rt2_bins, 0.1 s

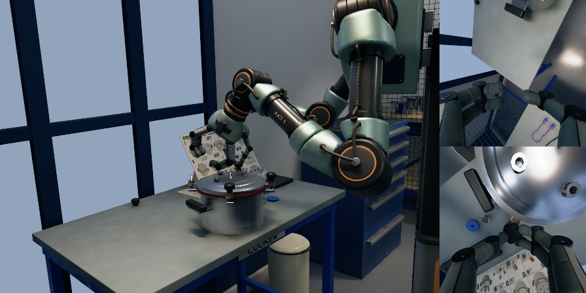R 559 -194 201, 1 0 -100, 73 69 1, 15, tips 0 -16 144, 12 16 145, -12 16 145. L 435 283 320, 58 0 -81, -81 0 -58, 25, tips 0 22 130, 12 -20 131, -12 -20 130. Base. Camera -45 1125 556, 45 -87 -20, -89 -45 -4

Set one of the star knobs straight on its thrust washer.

0 126 129 133 128 128 128 253 128 128 128 128 128 128 128 128 128 128 128 128 128 128 128 205 128 128 128 128 128 128 128 128 128 128 128 128
